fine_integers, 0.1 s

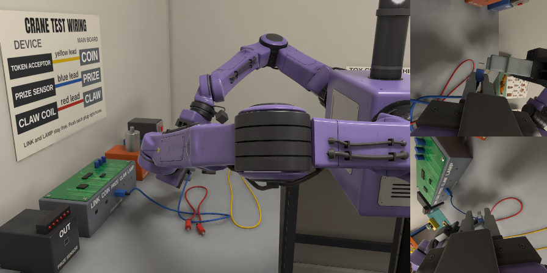R 504 -89 98, 36 43 -82, -52 -64 -57, 26. L 483 -49 79, -16 -84 -52, -37 -44 82, 15. Base. Camera 378 843 433, 6 -96 -28, -100 -7 0
50356,-8888,9841,-24148,8616,-2767,2586,48303,-4905,7890,20622,-4971,578,1493,0,0,0

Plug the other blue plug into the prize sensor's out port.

50201,-9386,12675,-26512,5978,-3307,2586,49698,-1296,7893,22139,-4764,1015,0,4,0,-2
